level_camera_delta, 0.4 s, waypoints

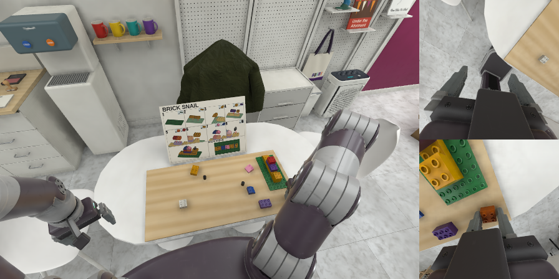R 362 786 361, 0 100 0, 100 0 -4, 37. L -337 579 168, 0 100 0, 83 0 56, 94. Base. Camera 817, 0 75 67, 100 0 0

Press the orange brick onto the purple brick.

R499496500500500500485 L500500500 B500500500
